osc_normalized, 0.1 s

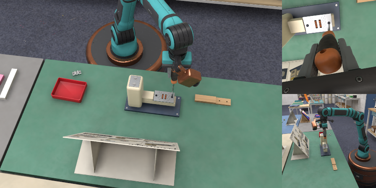R 724 361 251, 0 0 -100, -9 100 0, 33. Camera 1518 351 1295, -54 -9 -83, -14 99 -2

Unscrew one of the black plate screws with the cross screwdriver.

[0.007, -0.002, 0.000, 0.009, 0.006, -0.299, 0.57]
